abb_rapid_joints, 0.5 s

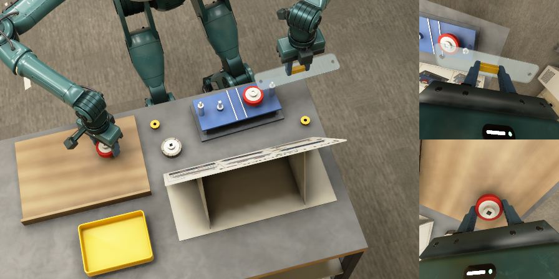R joints 85 69 -94 102 -94 82 -92, 438 -364 36, 1 0 -100, -82 -58 -1, 55. L joints 99 38 -91 93 -82 94 49, 491 169 159, 0 0 -100, 11 99 0, 39. Torso joints 305. Base. Camera 1282 -344 1533, -44 14 -88, 38 92 -4
T_ROB_R: MoveAbsJ [84.8,69.2,-93.7,102.5,-93.9,81.8,-91.7], vmax, fine, tool0;
T_ROB_R: g_MoveTo 54.9;
T_ROB_L: MoveAbsJ [99.2,37.8,-90.8,92.8,-82.4,94.4,49.0], vmax, fine, tool0;
T_ROB_L: g_MoveTo 39.1;
Set_torso [305.0];
Set_base [0.0,0.0,0.0];

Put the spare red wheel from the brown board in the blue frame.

T_ROB_R: MoveAbsJ [86.2,69.4,-92.6,102.8,-92.9,84.0,-91.8], vmax, fine, tool0;
T_ROB_R: g_MoveTo 43.9;
T_ROB_L: g_MoveTo 21.8;
Set_base [0.0,0.1,0.0];
